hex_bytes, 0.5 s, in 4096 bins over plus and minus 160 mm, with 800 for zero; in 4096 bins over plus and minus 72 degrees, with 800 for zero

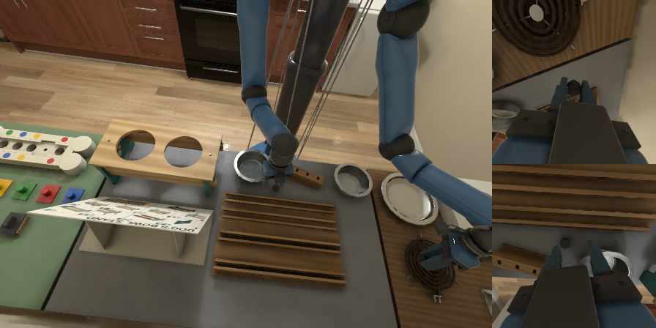R 161 748 370, 2 100 -7, -99 1 -14, 52. L 600 680 99, -23 96 -17, -52 -27 -81, 26. Base. Camera 833, 7 86 51, 100 -8 0

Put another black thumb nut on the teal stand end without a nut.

7836C09707EE7916F0729800800800800800800FFA800800800
